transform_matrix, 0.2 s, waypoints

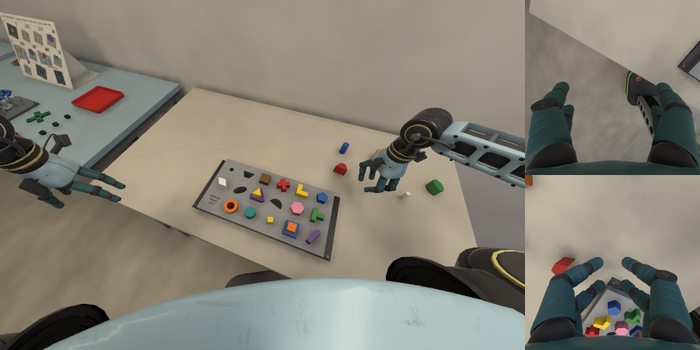R 362 -381 87, 0 1 -100, -100 -4 0, 23, tips 19 -20 131, 19 20 131, -19 19 131, -19 -20 131. L 377 398 165, 0 0 -100, 0 -100 0, 112, tips 19 66 131, 19 -66 131, -19 -66 131, -19 66 131. Base. Camera 122 -9 560, 55 -7 -83, -13 -99 0
right matrix: 0.035 -0.999 0.001 0.362 -0.999 -0.035 0.010 -0.381 -0.010 -0.002 -1.000 0.087; gripper: 0.023; thumb: 0.019 -0.020 0.131; index: 0.019 0.020 0.131; middle: -0.019 0.019 0.131; ring: -0.019 -0.020 0.131
left matrix: 1.000 0.000 -0.002 0.377 0.000 -1.000 0.000 0.398 -0.002 0.000 -1.000 0.165; gripper: 0.112; thumb: 0.019 0.066 0.131; index: 0.019 -0.066 0.131; middle: -0.019 -0.066 0.131; ring: -0.019 0.066 0.131
base: 0.000 0.000 0.000

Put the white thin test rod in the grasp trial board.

right matrix: -0.016 -1.000 -0.015 0.337 -1.000 0.016 -0.002 -0.496 0.002 0.014 -1.000 0.074; gripper: 0.024; index: 0.019 0.021 0.131
left matrix: 1.000 0.000 -0.001 0.377 0.000 -1.000 0.001 0.398 -0.001 -0.001 -1.000 0.165
